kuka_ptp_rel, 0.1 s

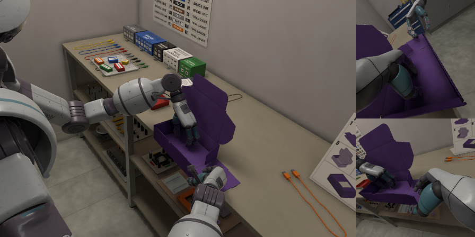R joints 32 60 -27 118 64 -31 54, 625 -197 900, 5 77 -64, 100 -6 1, 50, tips 21 23 153, 30 93 155, 6 93 155. L joints 61 17 -28 88 62 -91 -49, 729 34 873, 1 0 -100, -9 100 0, 49, tips 21 -23 153, 30 -92 154, 6 -93 154. Torso joints 480. Base. Camera 68 -759 1697, 51 65 -57, 81 -58 6

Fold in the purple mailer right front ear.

R: PTP_REL {A1 2.07, A2 -1.39, A3 -1.38, A4 -1.09, A5 -0.80, A6 -0.77, A7 0.41}
R: GRIP(50.2)
L: PTP_REL {A1 0.03, A2 0.01, A3 0.01, A4 0.06, A5 0.00, A6 -0.03, A7 0.04}
L: GRIP(58.3)
